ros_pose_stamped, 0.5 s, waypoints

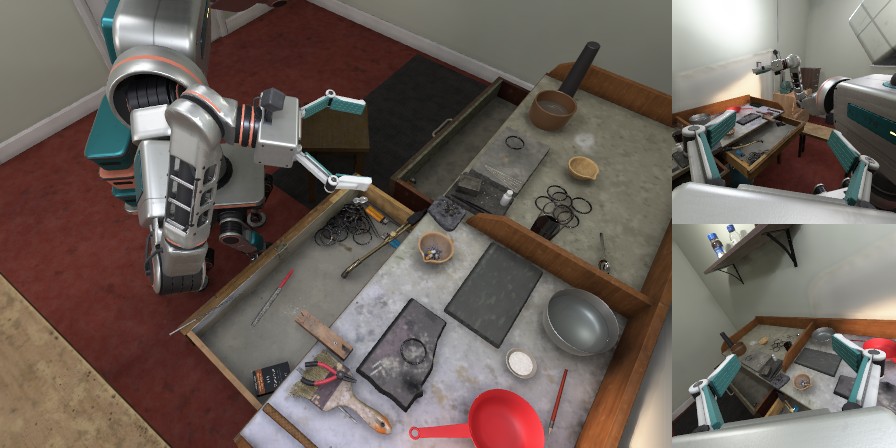R 500 -555 528, 97 -3 -25, -7 -99 -13, 144. L 443 72 487, -21 -97 -7, -96 22 -19, 144. Camera 396 -1033 1007, 6 56 -83, 99 -10 1
right_pose: {position: {x: 0.4996, y: -0.5550, z: 0.5276}, orientation: {x: -0.789, y: 0.067, z: -0.610, w: 0.033}}
right_gripper: {position: 0.1439}
left_pose: {position: {x: 0.4434, y: 0.0716, z: 0.4874}, orientation: {x: 0.400, y: -0.611, z: 0.477, w: 0.489}}
left_gripper: {position: 0.1440}

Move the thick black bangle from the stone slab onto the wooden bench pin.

right_pose: {position: {x: 0.5483, y: -0.6663, z: 0.3561}, orientation: {x: -0.870, y: 0.184, z: -0.457, w: -0.029}}
right_gripper: {position: 0.0800}
left_pose: {position: {x: 0.4434, y: 0.0713, z: 0.4876}, orientation: {x: 0.400, y: -0.611, z: 0.478, w: 0.489}}
